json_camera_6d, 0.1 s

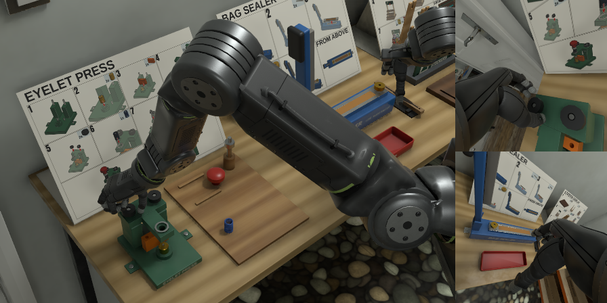R 331 -134 1119, -1 73 68, -5 -68 73, 81, tips 13 -10 103, 18 89 104, 3 89 105, -11 90 102, -24 88 86. L -197 110 1094, -2 73 69, 100 6 -3, 39, tips 12 -13 105, 20 -65 105, 6 -65 105, -8 -34 56, -18 -33 50. Base. Camera 939, 1 -73 -68
{"right": {"position": [0.331, -0.134, 1.119], "rotation": [-0.999, 0.026, -0.045, -0.051, -0.680, 0.731], "gripper": 0.081, "thumb": [0.013, -0.010, 0.103], "index": [0.018, 0.089, 0.104], "middle": [0.003, 0.089, 0.105], "ring": [-0.011, 0.090, 0.102], "little": [-0.024, 0.088, 0.086]}, "left": {"position": [-0.197, 0.110, 1.094], "rotation": [0.067, -0.684, 0.726, 0.998, 0.060, -0.035], "gripper": 0.039, "thumb": [0.012, -0.013, 0.105], "index": [0.020, -0.065, 0.105], "middle": [0.006, -0.065, 0.105], "ring": [-0.008, -0.034, 0.056], "little": [-0.018, -0.033, 0.050]}, "base": [0.000, 0.000, 0.000]}

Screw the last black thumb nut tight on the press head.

{"right": {"position": [0.331, -0.133, 1.118], "rotation": [-0.999, 0.026, -0.046, -0.051, -0.680, 0.731], "gripper": 0.081, "thumb": [0.013, -0.010, 0.103], "index": [0.018, 0.089, 0.104], "middle": [0.003, 0.089, 0.105], "ring": [-0.011, 0.090, 0.102], "little": [-0.024, 0.088, 0.086]}, "left": {"position": [-0.196, 0.111, 1.095], "rotation": [-0.433, -0.620, 0.654, 0.901, -0.288, 0.325], "gripper": 0.039, "thumb": [0.012, -0.013, 0.105], "index": [0.020, -0.065, 0.105], "middle": [0.006, -0.065, 0.106], "ring": [-0.008, -0.034, 0.056], "little": [-0.017, -0.033, 0.050]}, "base": [0.000, 0.000, 0.000]}
